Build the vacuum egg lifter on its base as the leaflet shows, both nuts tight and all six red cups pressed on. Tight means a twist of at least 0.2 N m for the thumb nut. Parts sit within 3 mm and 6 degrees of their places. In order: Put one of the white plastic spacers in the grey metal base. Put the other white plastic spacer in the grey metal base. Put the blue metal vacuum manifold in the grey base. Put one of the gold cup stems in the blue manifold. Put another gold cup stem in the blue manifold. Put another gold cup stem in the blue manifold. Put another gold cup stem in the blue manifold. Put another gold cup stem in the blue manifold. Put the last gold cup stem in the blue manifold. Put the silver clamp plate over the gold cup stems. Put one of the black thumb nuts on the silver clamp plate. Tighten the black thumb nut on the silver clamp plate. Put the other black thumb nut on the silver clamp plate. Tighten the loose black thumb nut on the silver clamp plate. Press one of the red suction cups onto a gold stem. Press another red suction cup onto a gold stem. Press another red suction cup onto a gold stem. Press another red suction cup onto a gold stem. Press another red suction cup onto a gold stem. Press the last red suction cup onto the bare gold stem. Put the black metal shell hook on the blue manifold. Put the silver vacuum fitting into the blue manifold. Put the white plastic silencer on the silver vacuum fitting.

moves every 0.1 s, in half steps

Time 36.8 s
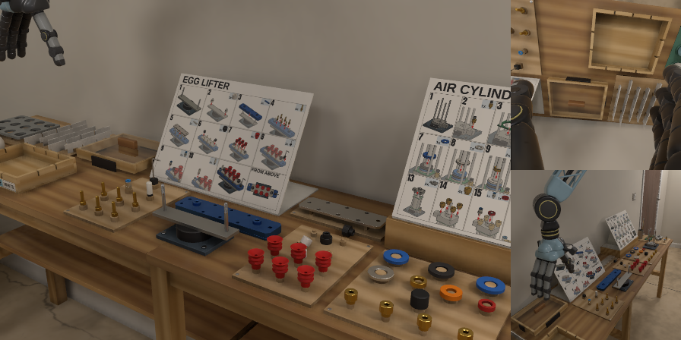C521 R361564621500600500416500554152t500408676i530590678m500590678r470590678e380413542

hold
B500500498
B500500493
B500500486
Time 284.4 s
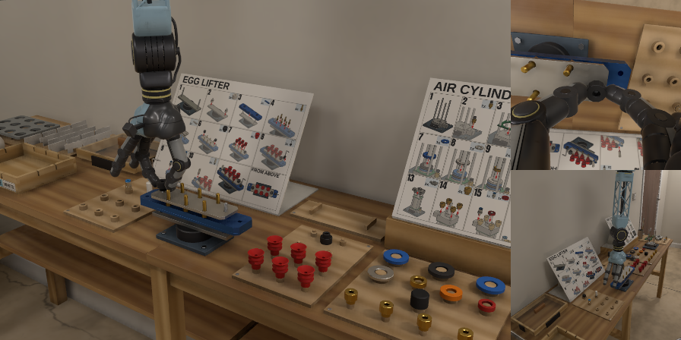C521 R449620546500600500417500555020t500478676i530612667m500521678r470612667e446437527

Ri500492505r500492505
Ri500493504r500492505
Ri500493504r500492505
Ri500494503r500492504
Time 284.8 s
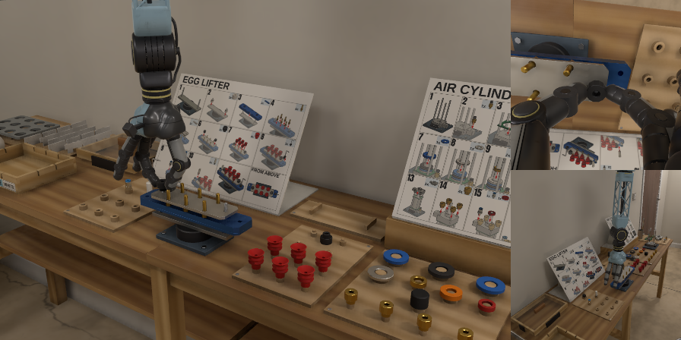C521 R449620546500600500417500555020t500478676i530603673m500521678r470602673e446437527

hold
Ri500496502
Ri500496502r500497501
hold
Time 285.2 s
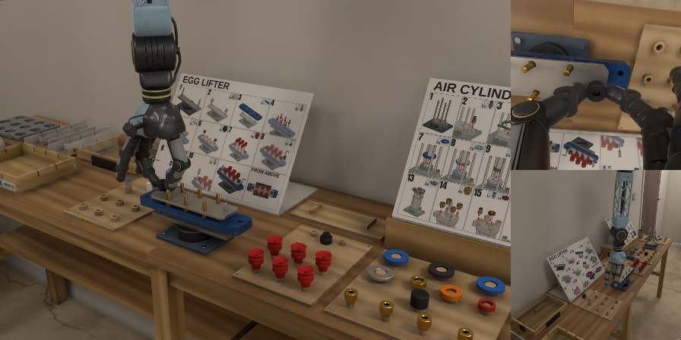C521 R449620546500600500417500555020t500478676i530596676m500521678r470595676e446437527

hold
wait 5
R500498500500506500500
R500498500500526500500
R500498500500546500500
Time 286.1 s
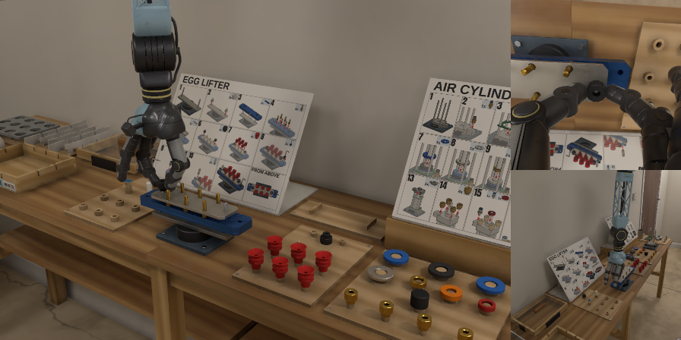C521 R449620546500600500421500562020t500478676i530596676m500521678r470595676e446437527

R500498500500554500500
R500500500500554500500
R500500500500554500500
R500498500500554500500
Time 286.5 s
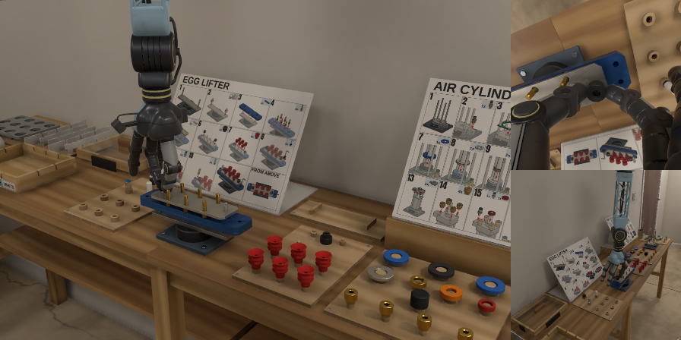C521 R449620546500600500447500585020t500478676i530596676m500521678r470595676e444437528

R500498500500554500500
R500500500500554500500
R500498500500554500500
R500498500500554500500
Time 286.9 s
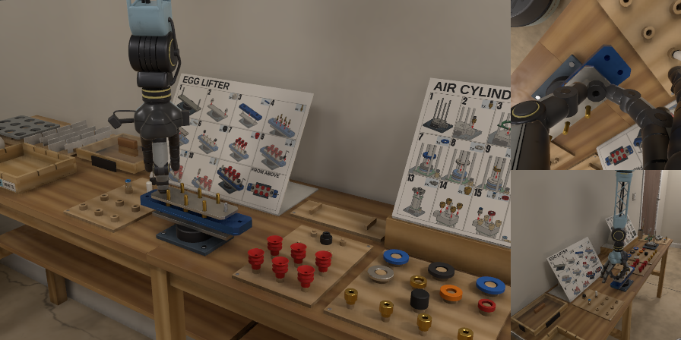C521 R449620546500600500491500600020t500478676i530596676m500521678r470595676e443436528

R500500500500554500500
R500498500500554500500
R500498500500554500500
R500500500500554500500
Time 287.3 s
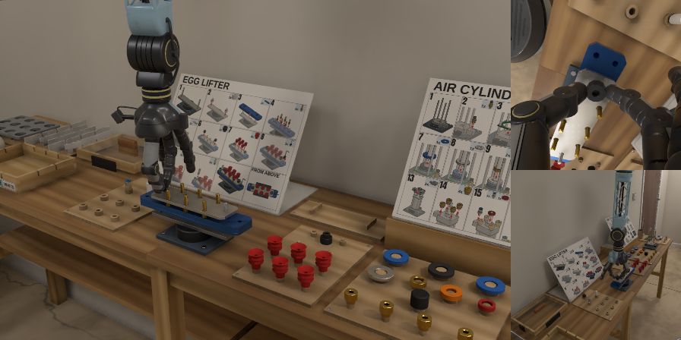C521 R449620546500600500531500595020t500478676i530596676m500521678r470595676e442436529

R500498500500552500500
R500498500500552500500
R500500500500554500500
R500498500500554500500
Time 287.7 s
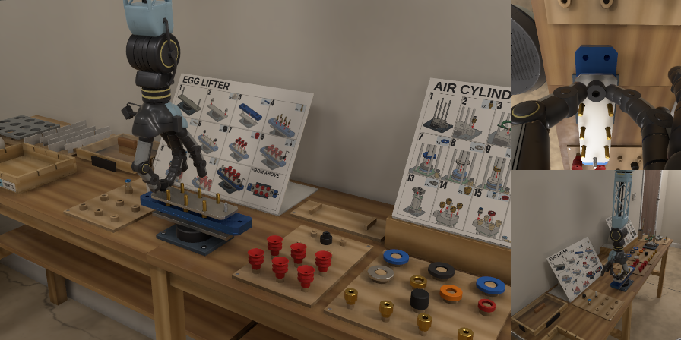C521 R449620546500600500562500579020t500478676i530596676m500521678r470595676e440437530

R500498500500554500500
R500500500499554501500
R500500500499554501500
R500498500500554500500
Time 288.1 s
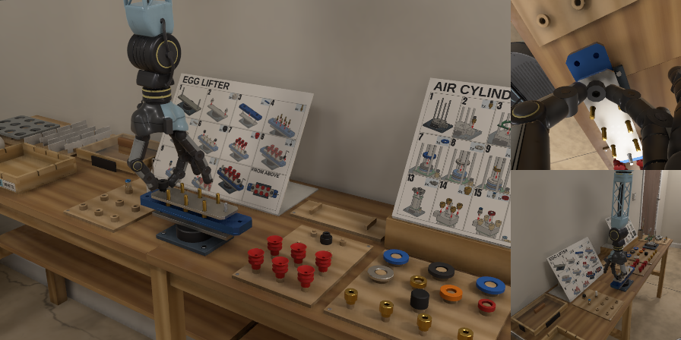C521 R449620546499600499590501543020t500478676i530596676m500521678r470595676e439437530

R500498500500554500500
R500500500500552500500
R500500500500552500500
R500498500500554500500
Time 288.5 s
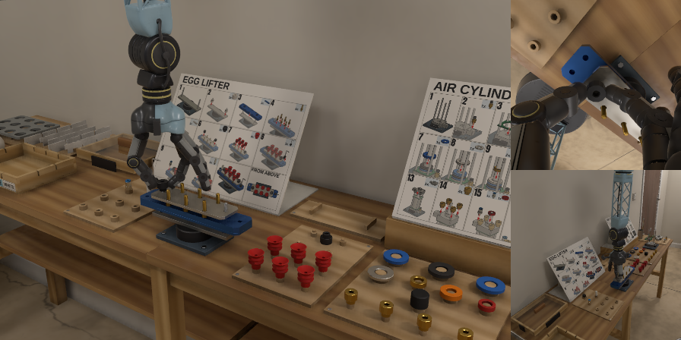C521 R448620546499600500600501504020t500478676i530596676m500521678r470595676e438437531

R500498500500556500500
R500500500500556500500
R500500500500554500500
R500498500500554500500
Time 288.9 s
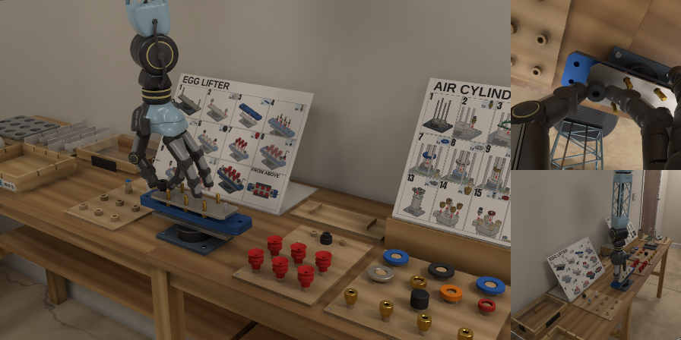C521 R448620546499600500593500463020t500478676i530596676m500521678r470595676e436437532

R500498500500554500500
R500500500500556500500
R500500500500556500500
R500500500500490500500
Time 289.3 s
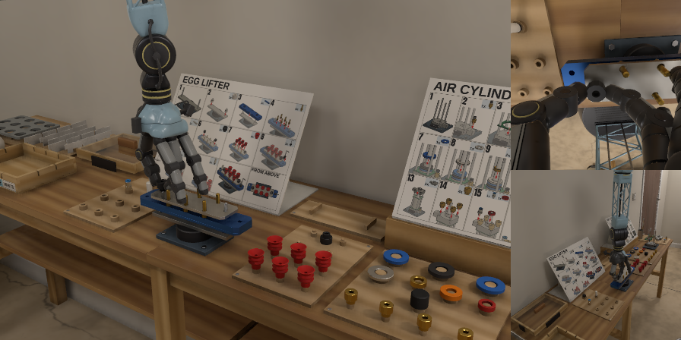C521 R448620546499600500570500429020t500478676i530597676m500521678r470595676e433437533

hold
hold
hold
hold
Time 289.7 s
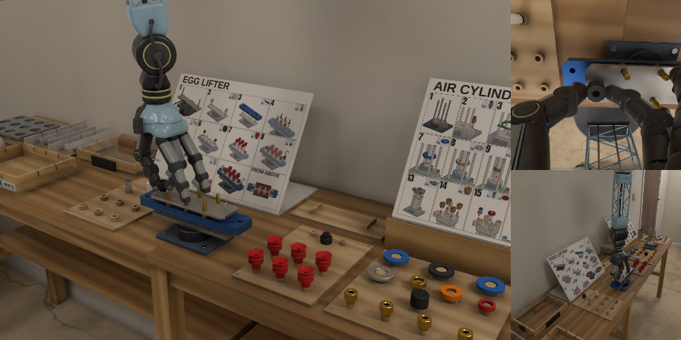C521 R448620546500600500580500440020t500478676i530597675m500521678r470595676e434437532

Rt500505499m500493498
Rt500502499i500499500m500498499
Rt500499500i500500501m500501500
Ri500500501
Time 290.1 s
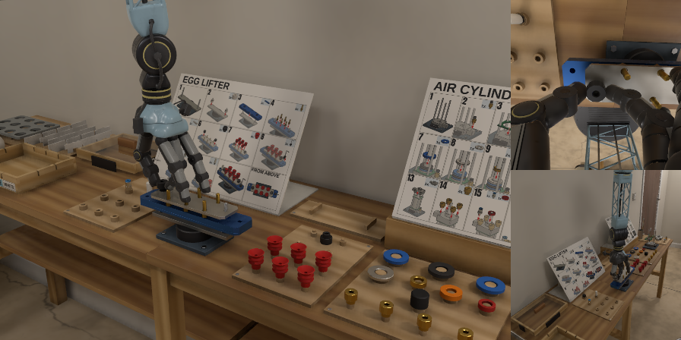C521 R448620546499600500580500440022t500477676i530598675m500522678r470595676e434437532

Rt500499500i500499500m500501500
Rt500499500
Rt500497500m500503500
Rt500496500m500503500
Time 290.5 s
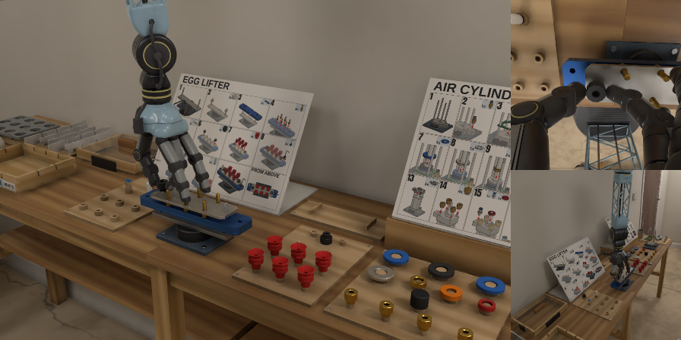C521 R449620546499600500580500440025t500475676i530597675m500523678r470595676e434437532

Rt500497500
hold
hold
hold
Ri500499501
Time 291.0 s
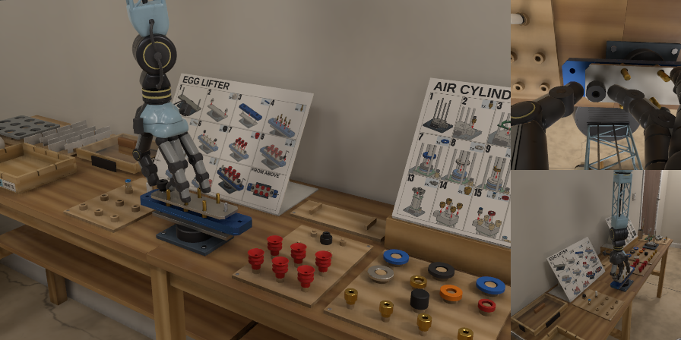C521 R449620546499600500580500440030t500472676i530598675m500525679r470595676e434437532

hold
hold
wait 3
Ri500498501
hold
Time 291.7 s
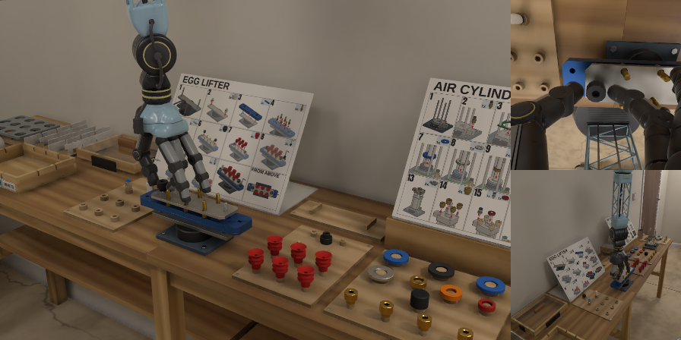C521 R449620546499600500580500440030t500472676i530598675m500525679r470595676e434437532

hold
R500500500500488500500
R500500500500466500500
R500500500500448500500
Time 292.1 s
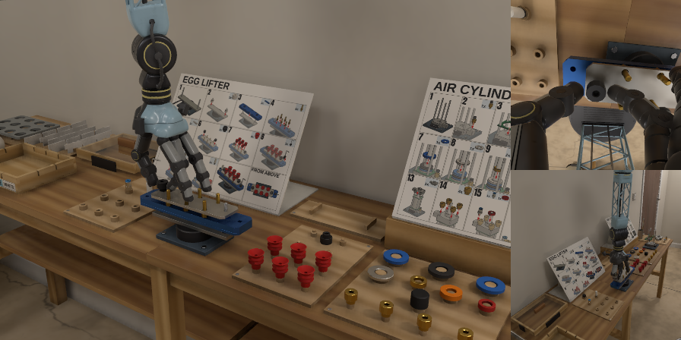C521 R448620546500600500586500449030t500472676i530597676m500525679r470596675e434437532

R500500500500512500500i500500499
Ri500507496r500506497
Ri500516491
Ri500513493r500508496
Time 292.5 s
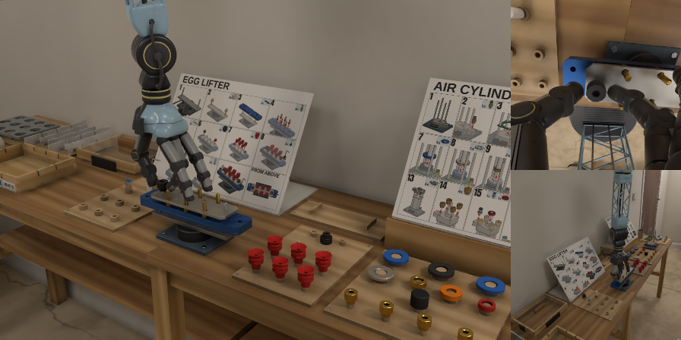C521 R448620546500600500583500445030t500472676i530604672m500525679r470600674e434437532

Ri500512493r500514492
Rt500499500i500511492m500501500r500515490
R500500500500504500500t500495500i500510492m500505500r500515490
R500498500500508500500t500492500i500505496m500508500r500511491
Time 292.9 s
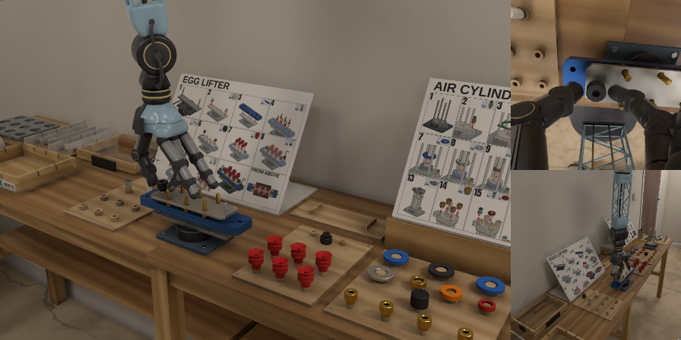C521 R448620546500600500583500444033t500471676i530617664m500527679r470617663e434437532

R500498500500508500500t500492499i500505496m500508499r500507494
R500500500500508500500i500505496r500503497
R501500499500508500500i500505496m500503500
R503500500500508500500
